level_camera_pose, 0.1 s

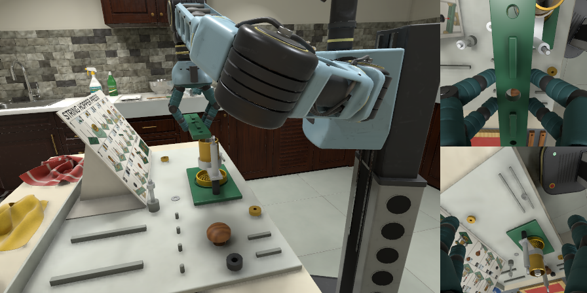R -30 127 976, -8 97 -24, 95 0 -31, 112, tips 18 -66 131, 19 66 131, -19 66 131, -19 -66 131. L -63 141 561, 0 100 -1, 98 0 22, 30, tips 19 22 131, 19 -24 131, -19 -23 131, -19 23 131. Base. Camera 377, -1 34 94, 100 4 0
R493532494492597476595500469112t500500500i500500500m500500500r500500500 L484535390500600499598500522030t500500500i500500500m500500500r500500500 B500500500

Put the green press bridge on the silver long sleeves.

L487535402500600500598500521015t500485495i500524490m500525490r500477492
